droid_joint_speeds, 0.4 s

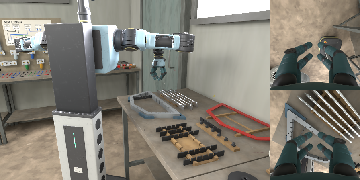R joints 67 80 -75 118 -96 86 -32, 400 -335 160, 0 0 -100, -35 -94 0, 13, tips 19 -14 131, 19 15 131, -19 14 131, -19 -14 131. L joints 62 78 -68 119 -97 88 -50, 401 326 164, 0 0 -100, 0 -100 0, 13, tips 19 14 131, 19 -14 131, -19 -14 131, -19 15 131. Torso joints 740. Base. Camera -888 -493 467, 93 23 -29, 24 -97 -2

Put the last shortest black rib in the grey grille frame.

[0.00, 0.01, 0.00, 0.01, 0.00, 0.00, 0.00, 0.88, 0.000, 0.000, 0.000, 0.000, 0.000, 0.000, 0.000, 0.000, 0.000, 0.000, 0.000, 0.000, 0.00, 0.01, 0.00, 0.01, 0.00, 0.00, 0.00, 0.89, 0.000, 0.000, 0.000, 0.000, 0.000, 0.000, 0.000, 0.000, 0.000, 0.000, 0.000, 0.000, 0.000, -0.003, 0.003, -0.568]
